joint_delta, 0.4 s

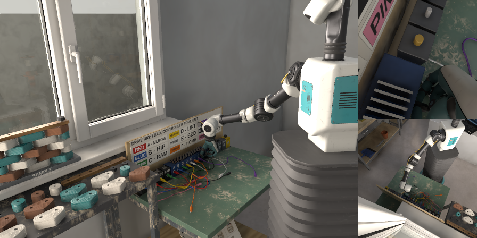R joints 15 48 45 -140 67 -62, 392 -589 31, 52 16 -84, -67 -52 -52, 1, tips 17 35 106, 19 56 108, 6 46 62, -10 44 55, -22 42 51. Torso joints 384. Base. Camera 505 980 783, 1 -95 -30, -100 0 -4

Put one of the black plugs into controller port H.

R495501506502502504505t500495501i500505500m500500501r500500500l500500499 B500500500
